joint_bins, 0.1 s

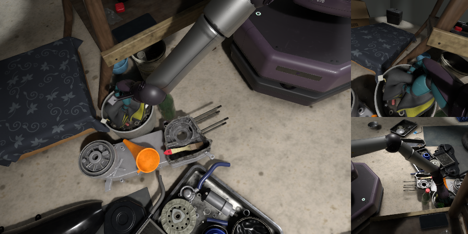R joints 33 88 -12 43 128 -43 -38, 538 -541 151, 27 -32 -91, -63 -78 8, 26, tips 15 26 125, 21 67 126, 4 66 125, -12 64 121, -28 64 109. Torso joints 129. Camera 801 -151 840, -37 -24 -90, -39 92 -9

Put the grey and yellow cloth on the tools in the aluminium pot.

128 128 128 128 128 128 128 29 128 129 127 128 128 128 128 128 128 128 128 128 128 128 128 128
